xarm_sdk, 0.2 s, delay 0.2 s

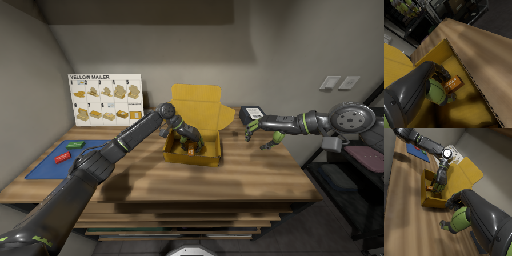R 423 -228 171, 14 21 -97, 58 78 25, 40, tips 15 19 124, 21 73 126, 4 74 126, -12 75 122, -28 76 109. L 508 2 33, 0 1 -100, 12 99 1, 42, tips 15 -18 124, 20 -76 126, 4 -75 125, -13 -75 121, -28 -77 109. Base. Head 0 40. Camera 108 -2 502, 77 0 -64, 0 -100 0
right.set_servo_cartesian([423.0, -228.4, 170.6, 165.3, -0.6, 143.5])
right.set_gripper_position(352)
right.move_thumb(14.8, 19.1, 124.4)
right.move_index(20.6, 73.4, 125.7)
right.move_middle(4.0, 74.4, 125.8)
right.move_ring(-12.3, 74.6, 121.6)
right.move_little(-27.5, 76.3, 108.8)
left.set_servo_cartesian([508.0, 2.3, 32.5, 179.6, -0.3, 173.1])
left.set_gripper_position(372)
left.move_thumb(15.1, -18.4, 124.4)
left.move_index(20.4, -75.5, 125.6)
left.move_middle(3.7, -75.3, 125.2)
left.move_ring(-12.5, -75.3, 121.2)
left.move_little(-28.1, -77.1, 109.4)
base.move(0.0, 0.0, 0.0)
head.move(-0.1, 39.9)

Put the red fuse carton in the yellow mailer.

right.set_servo_cartesian([422.9, -228.8, 170.6, 165.3, -0.5, 143.5])
right.move_thumb(14.7, 18.8, 124.0)
right.move_index(20.5, 73.6, 125.7)
right.move_ring(-12.3, 74.7, 121.7)
right.move_little(-27.4, 76.3, 108.8)
left.set_servo_cartesian([506.6, 37.8, 122.3, 179.6, -0.1, 173.1])
left.set_gripper_position(371)
left.move_thumb(15.2, -17.8, 124.6)
left.move_index(21.4, -74.5, 125.6)
left.move_middle(3.7, -76.0, 125.2)
left.move_ring(-12.5, -75.4, 121.1)
left.move_little(-28.0, -76.4, 109.2)
base.move(-0.1, 0.0, 0.0)
